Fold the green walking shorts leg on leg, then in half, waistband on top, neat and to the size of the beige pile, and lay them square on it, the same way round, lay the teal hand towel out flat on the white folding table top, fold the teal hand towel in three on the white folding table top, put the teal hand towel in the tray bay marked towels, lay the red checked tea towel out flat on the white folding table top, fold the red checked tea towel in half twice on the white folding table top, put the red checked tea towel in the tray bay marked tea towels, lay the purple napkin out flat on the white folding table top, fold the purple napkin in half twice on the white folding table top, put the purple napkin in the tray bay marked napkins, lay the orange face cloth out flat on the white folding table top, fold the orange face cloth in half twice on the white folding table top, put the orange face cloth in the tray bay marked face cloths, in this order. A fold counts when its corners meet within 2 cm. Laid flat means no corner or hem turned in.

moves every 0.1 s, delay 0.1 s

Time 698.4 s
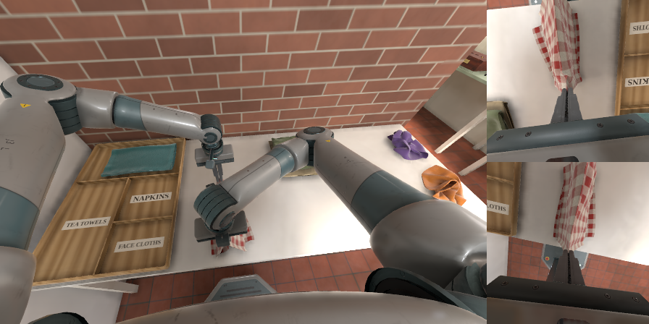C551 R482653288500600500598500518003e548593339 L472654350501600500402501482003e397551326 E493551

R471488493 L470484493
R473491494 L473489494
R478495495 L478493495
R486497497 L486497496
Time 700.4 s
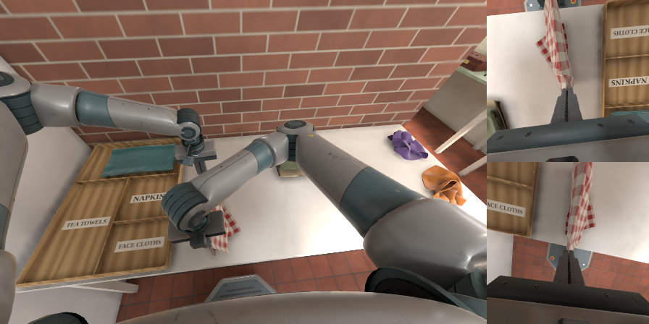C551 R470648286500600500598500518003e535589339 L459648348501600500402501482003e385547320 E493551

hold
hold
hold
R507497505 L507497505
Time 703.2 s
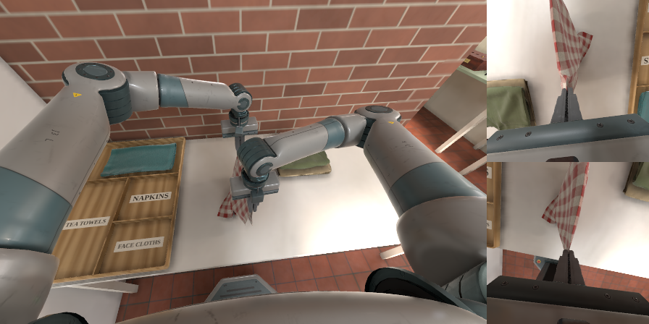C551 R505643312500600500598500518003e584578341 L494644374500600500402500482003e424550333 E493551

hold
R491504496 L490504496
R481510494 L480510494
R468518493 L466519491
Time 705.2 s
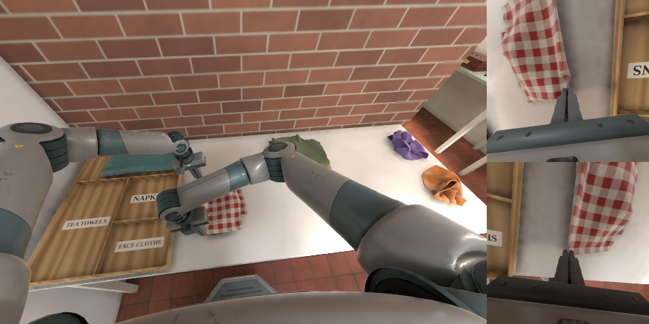C551 R458683304518598503597482518003e525602329 L446684366517599503403517483003e381573315 E493551

R487517497 L487516497
R492510498 L493510498
hold
L499501499
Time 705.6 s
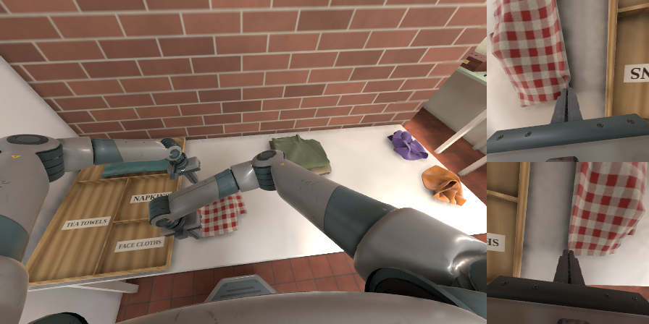C551 R453689304521598503596479518003e518605325 L442690365520598503404521483003e378578311 E493551

R501500499
hold
hold
hold
hold
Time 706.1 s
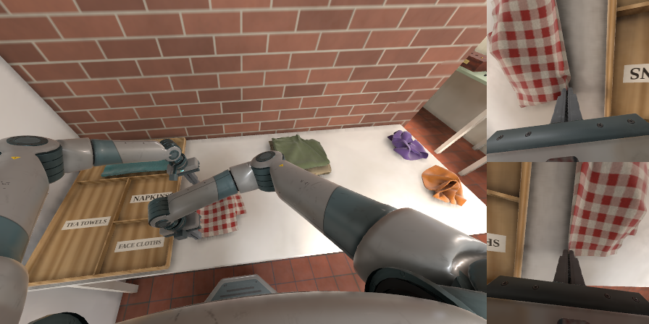C551 R452690304520598503596479518003e518606325 L441690365520598504404521483003e378578311 E493551

L502498499
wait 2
R496498498500500501515 L496497497500500501515
R490495497500500503528 L491494495500500503528
R489482496499500507500e503491507 L490481495499500507500e500482505
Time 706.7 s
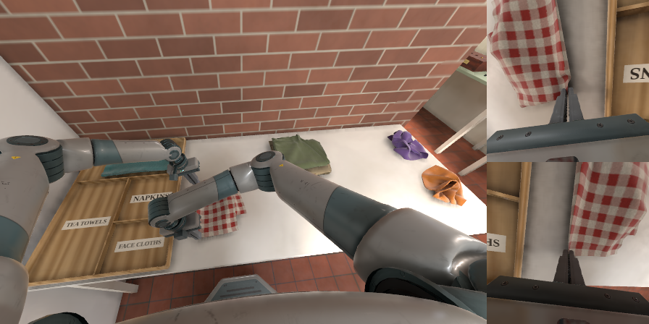C551 R451690303520598503596480518023e517606324 L440690365520598503404520483031e377578311 E493551

R491468496498499510504 L492467496498499510504e504471510
R497463498498495511500 L496463498498495511500
R503467500498490509500 L498468498498490510500
R510475505498484507500 L500478498498484507500
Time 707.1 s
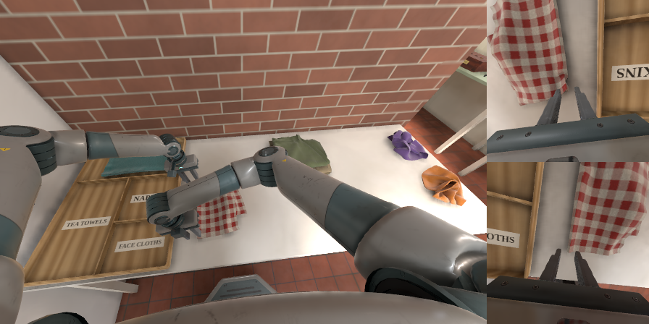C551 R449683303512599502597488519035e521602328 L438683364512599503403512481035e378571313 E493551

R518482511498479504500 L500485498498480504500
R526487517498477502500 L501490498498477503500
R532489522498476502503 L503492500498476502503
R538491528498476502500 L505493501498475502500
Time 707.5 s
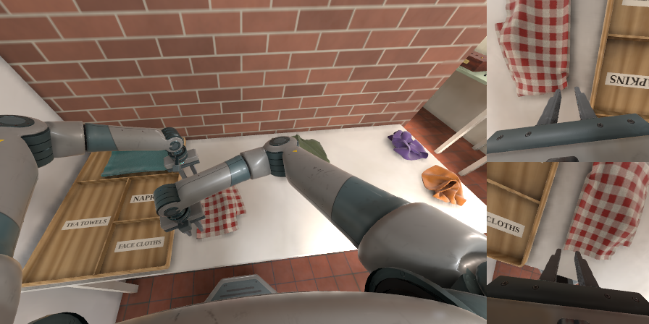C551 R453676306505600502592495538035e528597333 L437677364506600502407506463035e378567314 E493551

R542491533499475502500 L506493501499475502500e508497506
R542493536499475502500e548476517 L505495500499475502500
R541494537499475501500 L505496499499475502500
R536495538499475501500 L504497500499475502500
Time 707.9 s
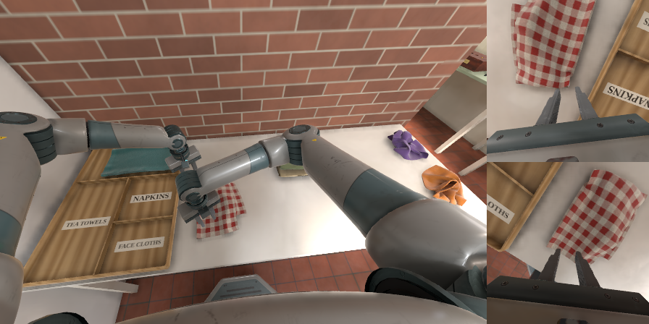C551 R464674315502600501579497561038e542591339 L439675364503600501421503439038e380566316 E493551

R531496538499475501503 L503498500499475502503
R526497538499475502500 L503498500499476502500
R522499538499476501500 L503498500499476501500
R518499538500476501500 L503499500499476501500
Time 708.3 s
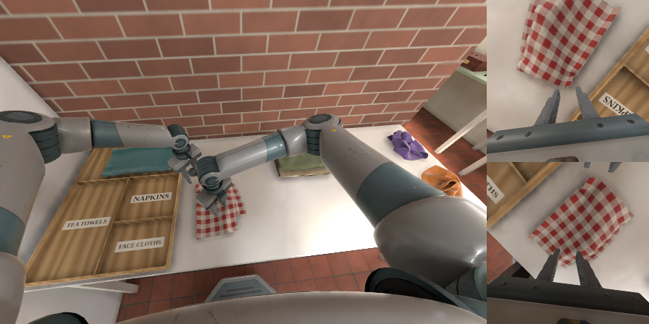C551 R475673329500600500557500582041e557584343 L439675365500600501443501418041e382566317 E493551

R514499539500475500500 L503499500500475500500
R512498540500475500500 L503500499500475500500
R511497541500475500500 L503499499500475500505
R510498541500475500505 L503499499500475500500e505502503
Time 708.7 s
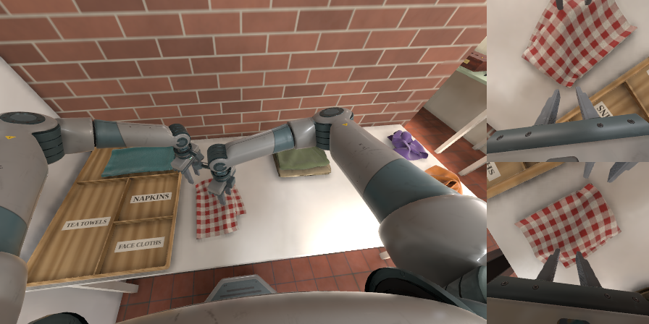C551 R480673341500600500533500594041e561580344 L440675365500600500467500406041e382567317 E493551

R509500543501475500500 L503499500500475500500
R508500546501475500500e498490503 L503499500500475500497
R506500550501475500500e495492502 L502499500500475500500
R503500551501475500500e490494502 L502499500500475500500
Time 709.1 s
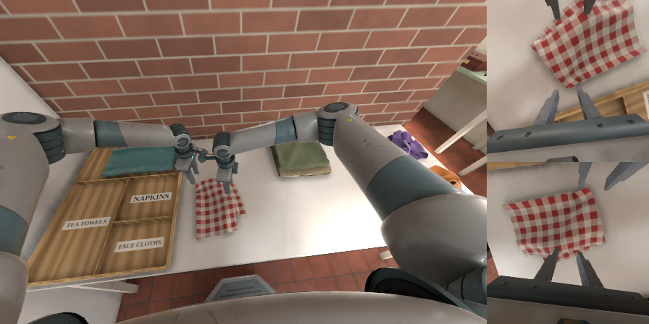C551 R482673353501600500510500600046e561578344 L441675365500600500490500401043e383567317 E493551

R501501550500476501500e487498501 L502499500500476501500
R500501544500479501500 L502500500500479501500
R500500536501483500503 L502500500500484500500
R500500523501489500500 L501500499500489500504
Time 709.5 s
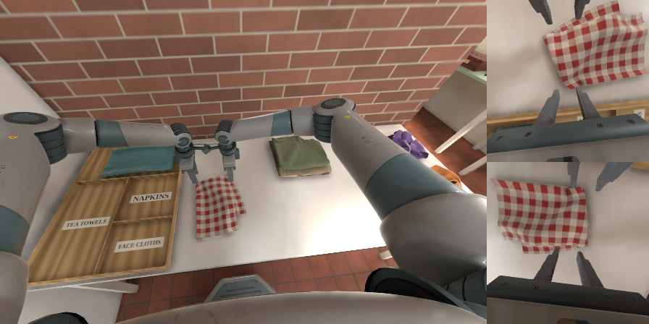C551 R483673369500600499484501599046e559576345 L441675365500600500516500401043e383567317 E493551

R500499511501494500495 L501499499
L501499499500498500497
hold
L501499499
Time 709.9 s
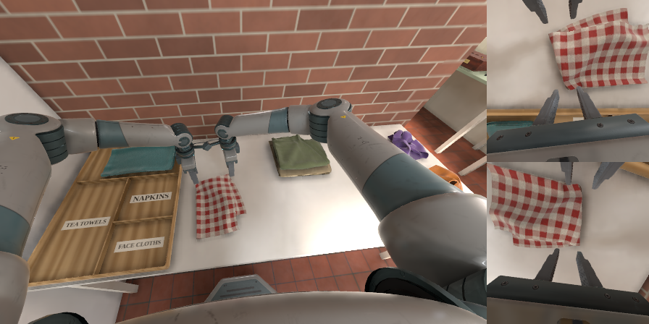C551 R482673375500600500474500597044e556576345 L442675365500600500525500403044e383568317 E493551

hold
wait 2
R504498498 L501498497500504500500
R508497497500501500503 L502497494500509500503
R514496497 L503496491500516500500
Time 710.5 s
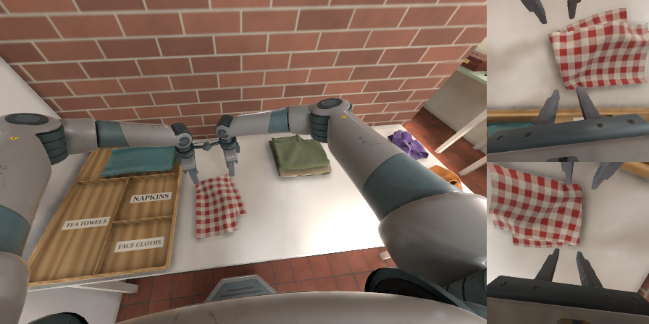C551 R483673375500600500475500597044e557576345 L442675365500600500523500403046e383568317 E493551

R519495496500501500494 L504496489500520500495e500495500
R522494496 L505495487500523500500
R523494495 L505495486500524500500
R522494495 L506495486500525500500
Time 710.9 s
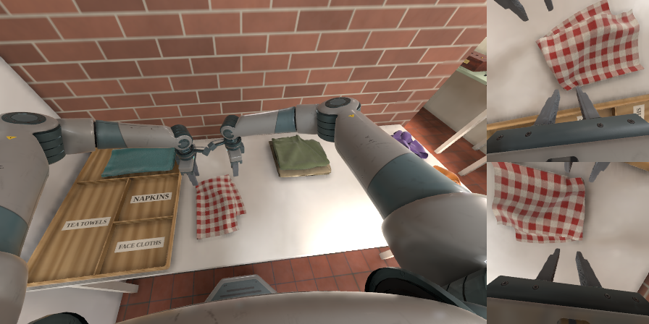C551 R488673374500600500476500597041e561575345 L443675362500600500502500400042e383567317 E493551

R522494495500501500500 L507495486500525500500
R521494495 L508495486500525500500
R521495494500501500503 L508495486500525500497
R521495492 L509495486500525500507
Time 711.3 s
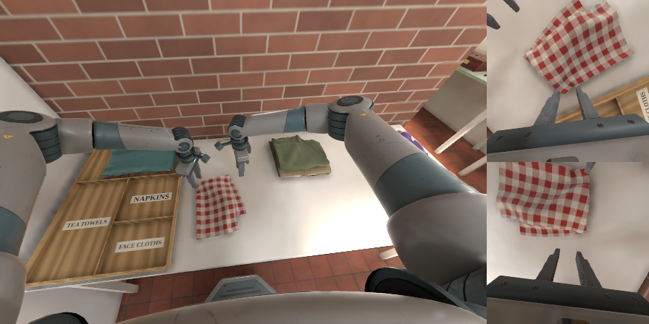C551 R495671373500600500476500597041e568574344 L444674358500600500475500403042e382566317 E493551

R522496491500501500494 L509495486500525500500e503494503
R523496490 L509496486500525500500
R523497491 L509497486500525500500
R523497492e520495497 L509497486500525500500
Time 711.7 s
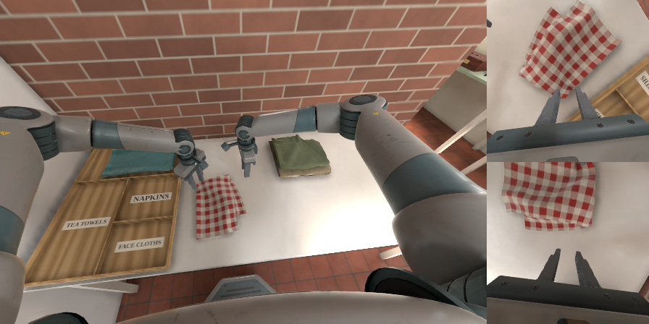C551 R502670370500600500477500597038e578572343 L447672354500600500447500415039e382563317 E493551

R523497492500501500500 L508498486500525500497
R523497492 L509498485500525500507
R523498491 L510499484500525500500
R523498491500501500503 L511499484500525500500
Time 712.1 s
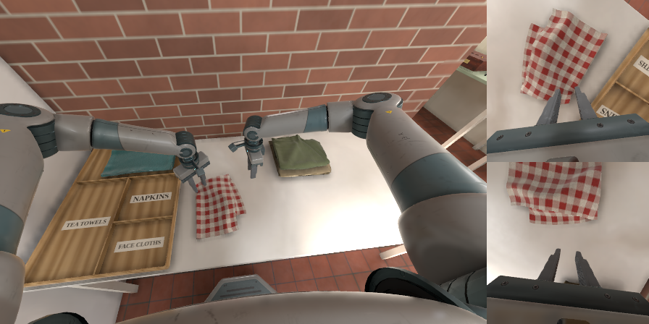C551 R509669368500600501478500598038e584570342 L450672349500600500426500433036e383562318 E493551

R523499490 L511499484500525500500e506497504
R523498489500501500495 L511499485500525500500e508496505
R523498488500501500494 L512499485500525500500
R523499487 L514499485500525500500
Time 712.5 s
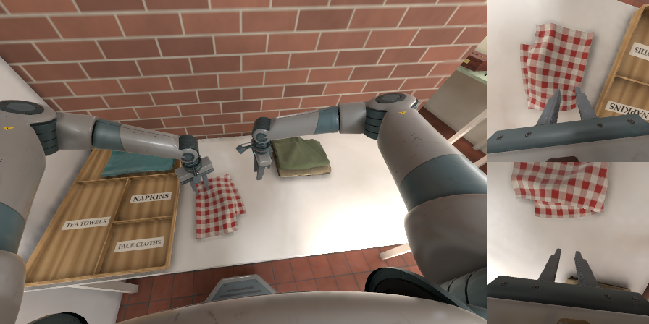C551 R516669365500600501479499598035e592569340 L453672345500600500411500455036e384561319 E493551

R523500487 L516500485500525500500
R522500487499501500500 L517500485500525500500
R522500488 L517501485500525500500
R523499487 L517501484500525500500
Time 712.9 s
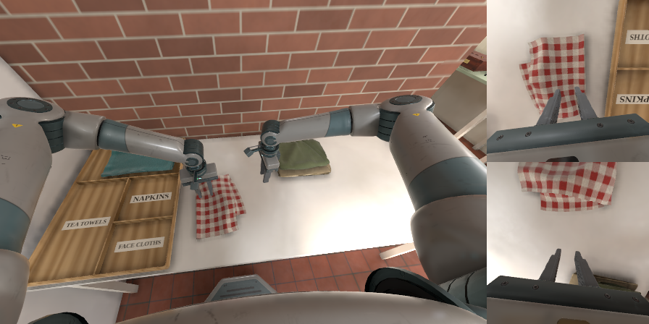C551 R523669361500600500480500598035e598569337 L458672341500600500402500481036e388561321 E493551

R524499487 L517501483500524500503
R524499486500501500500 L517500484500524500500
R523499486 L518499484500525500495
R522499486e518496491 L518499484500525500500e517496508
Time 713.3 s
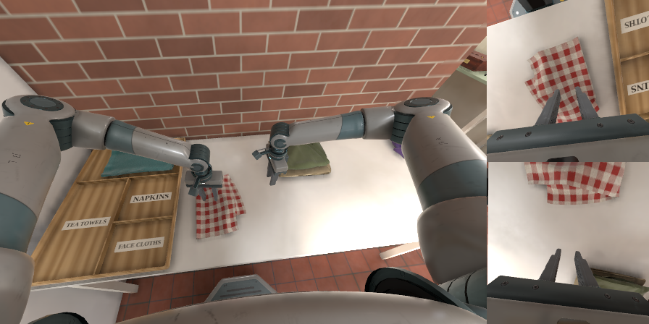C551 R531669358500600500480500598035e606569334 L464672336500600500400500508034e392561323 E493551

R521499486 L518499483500525500500e517496508
R521499486500501499500 L518500483500525500500e518497508
R520499485500501499503 L517501483500525500500e518498508
R519499485 L517502484500525499500
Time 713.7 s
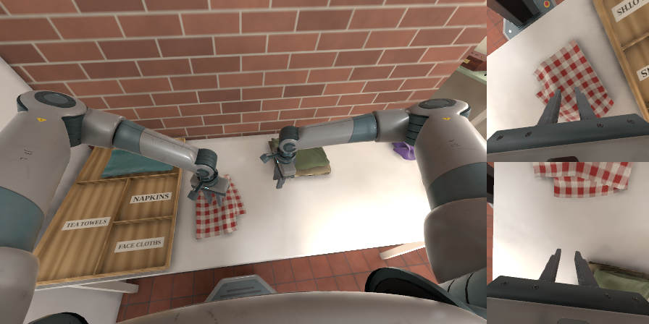C551 R537669354500600500481500598038e612568331 L469673331500600500406500534034e398560326 E493551

R518499486500501500496 L517502484500525500500
R518498487 L517502483500525500500
R517499487500501500500 L517503484500525500503
R516499487 L517504484500525500500
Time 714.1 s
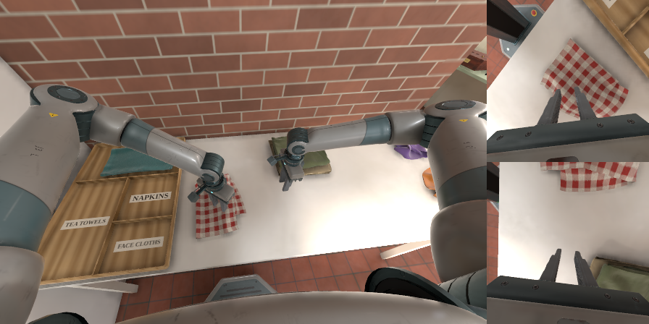C551 R542668350500600500482500598034e616567328 L474672327500600500417500555036e402558327 E493551

R515500487500501500500 L517504484500525500496
R516500487e513497490 L516504485500525500500
R516500486500501500500 L515504485500525500500
R516501486 L515504485499525500500
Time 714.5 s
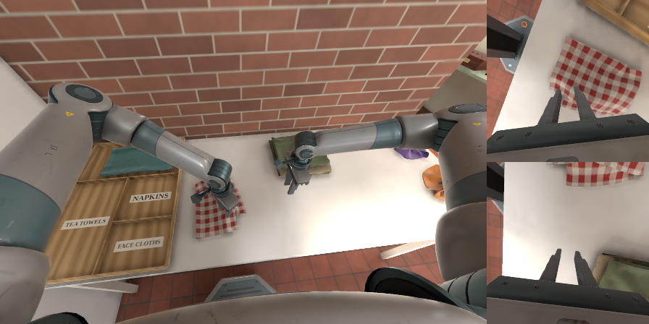C551 R547668346500600500483500599034e621567324 L480674323500600500435500576033e409559330 E493551

R514502484500501500503 L516505484499524500500
R513502485 L516505485500524499500
R512501486500501500495 L516505485500524499500
R510500488 L513504487500521500500
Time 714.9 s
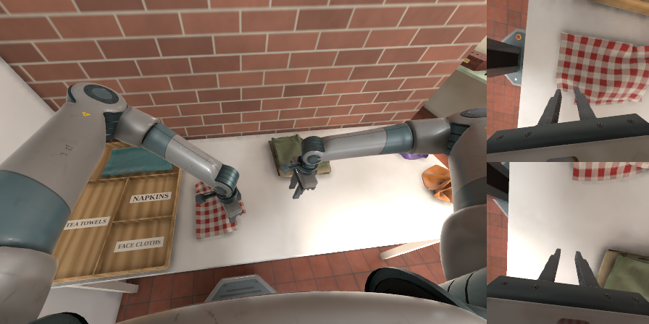C551 R552669342500600500484499599037e626567321 L485676318500600500457500590033e416560331 E493551

R508499491 L510503489500517500500
R505499494 L507502492500511500500
R502499496
hold
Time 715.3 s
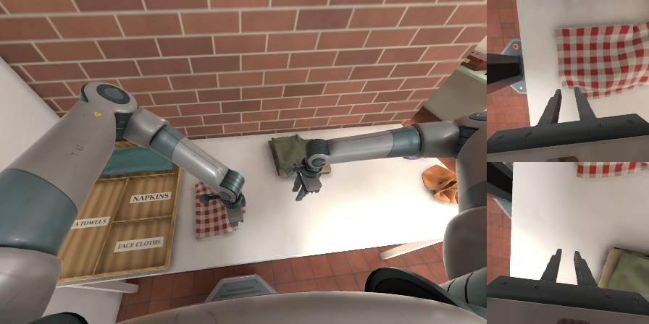C551 R554670340500600500484499599032e628567318 L488677315500600500474500597033e421560332 E493551

hold
hold
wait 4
R498498499 L497500499
hold
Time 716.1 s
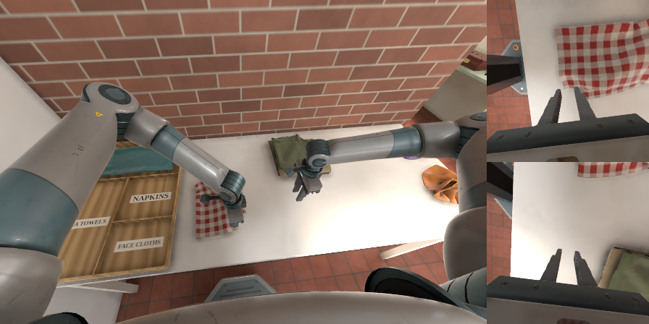C551 R555670340500600500484500599032e629567318 L488677315500600500475500597033e422560332 E493551

hold
hold
R499499499 L499499499
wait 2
L500508498500499500500
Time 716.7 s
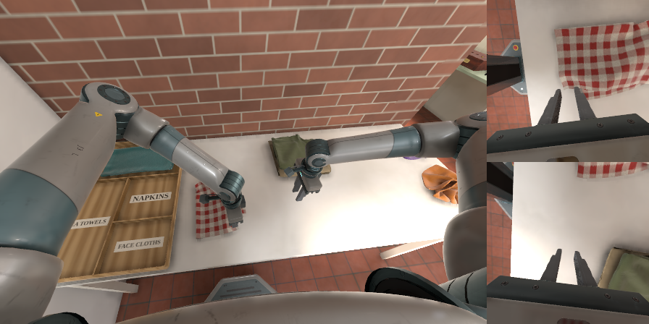C551 R554669340500600500484500599032e629567318 L488677315500600500475500597033e421560332 E493551

L500518497500498500500
L501529496500497500500
L502534496500496500500
L502535496500496500500
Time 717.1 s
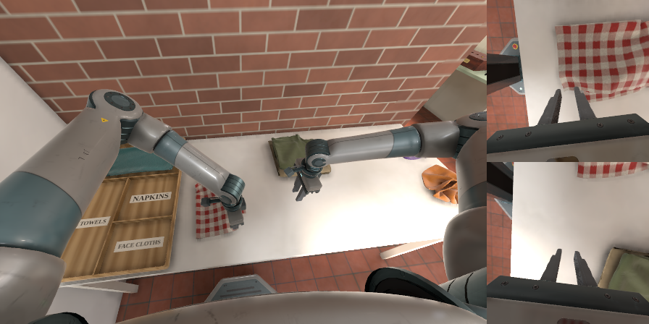C551 R554669340500600500484500599032e629567318 L488683315500600499473500596033e422564332 E493551

L501532497
L500526497
L499519498
L499511498
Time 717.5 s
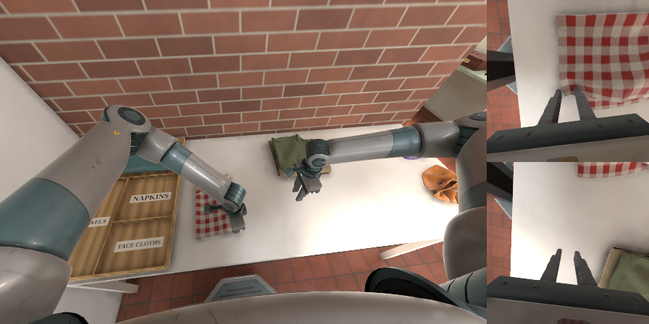C551 R554669340500600500484500599032e629567318 L489693314500600499470501595033e424573331 E493551

hold
hold
hold
L499503498500500499500
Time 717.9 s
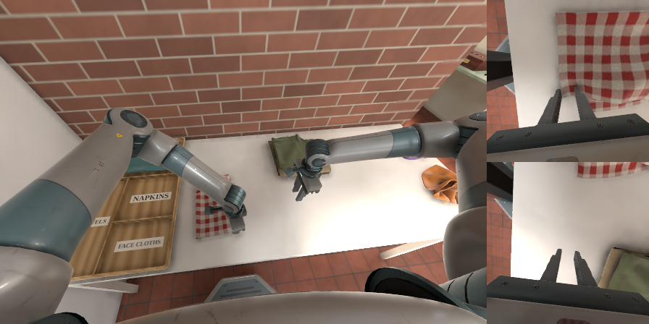C551 R554669340500600500484500599032e629567318 L489694314499600500470500595033e424575331 E493551

L499503499500500499494
hold
hold
L499503498499500499497
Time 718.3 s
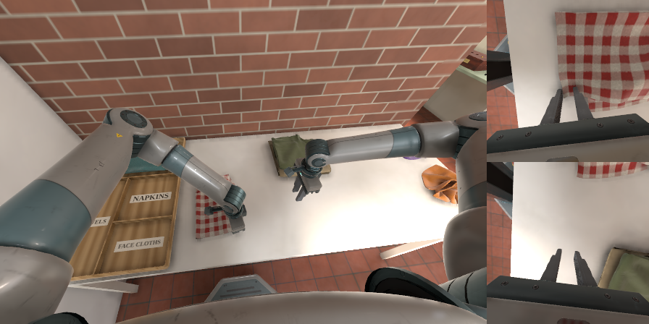C551 R554669340500600500484500599032e629567318 L489694314500600501470499595027e424575331 E493551

hold
hold
L499503498499500499497
hold
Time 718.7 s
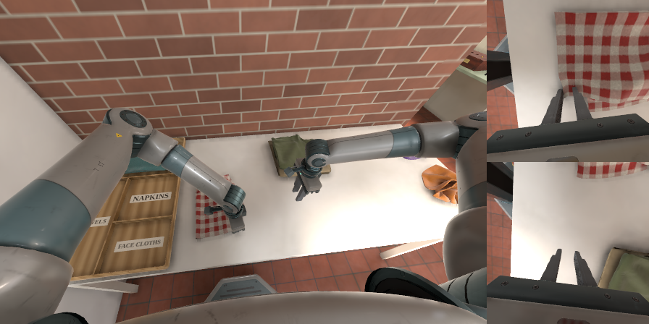C551 R554669340500600500484500599032e629567318 L488694315500600501470499595022e424575331 E493551

L499504498499500500494
hold
L498504498499500500494
L498504499
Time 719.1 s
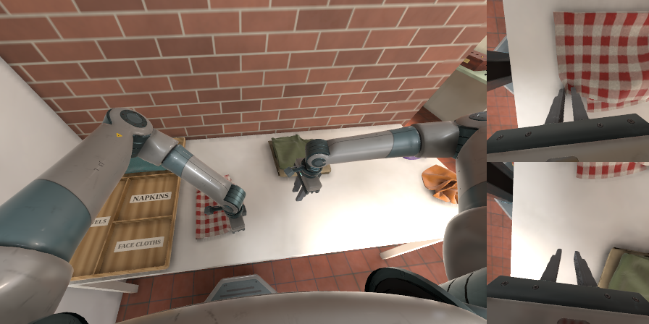C551 R554669340500600500484500599032e629567318 L488694315499600501470499595011e424575331 E493551

L498504499499500499497
hold
L498504499499499499495
hold
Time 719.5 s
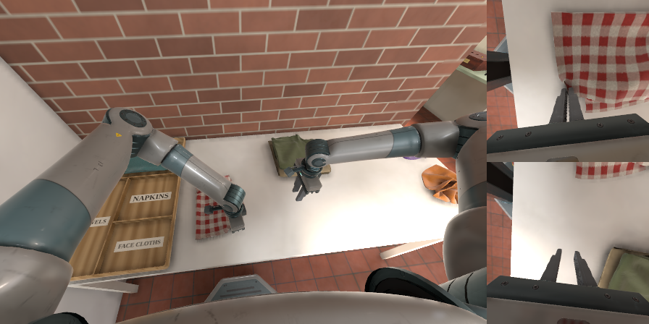C551 R554669340500600500484500599032e629567318 L488694315500600501470499595002e424574331 E493551

L498505500
hold
hold
hold
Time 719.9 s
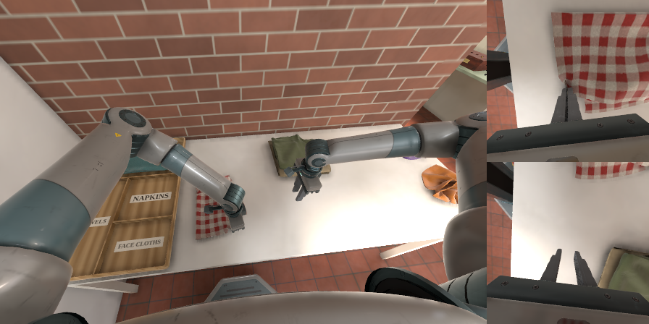C551 R554669340500600500484500599032e629567319 L488694316500600500470500595002e423574331 E493551

hold
L498503499
L498501499
L498496499500499500500
L498490499500497500500
L496481499500493500500
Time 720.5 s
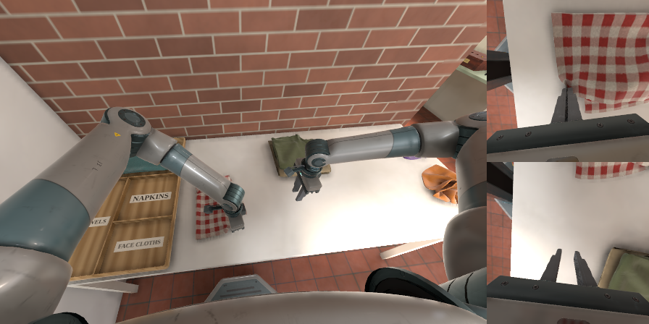C551 R554669340500600500484500599032e629567318 L488694315500600500469500595002e423574331 E493551

L493474498500489500500
L491471498500488500500
L491473499500489500500
L494481500
